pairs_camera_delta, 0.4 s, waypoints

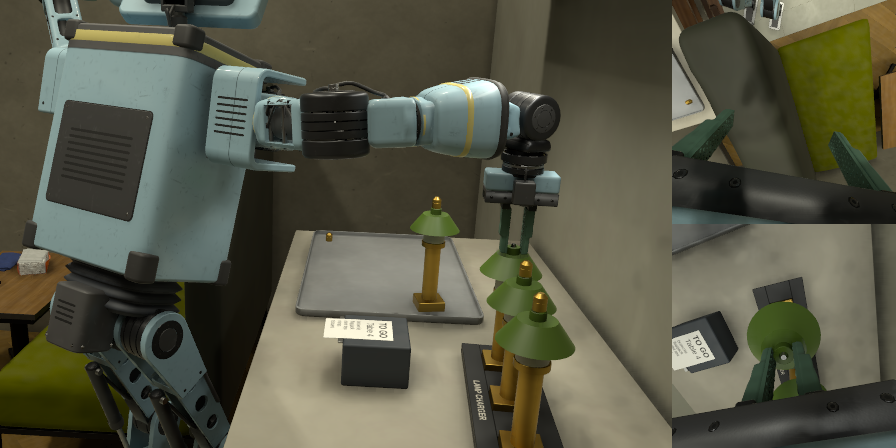R 287 34 1097, -4 96 28, 99 7 -10, 21. L -381 -352 1766, -4 96 28, -84 -18 51, 110. Base. Camera 1382, 4 -96 -28

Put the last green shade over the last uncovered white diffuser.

R: position x=+0 y=+5 z=+2 grip=-5 | L: position x=+0 y=+0 z=+0
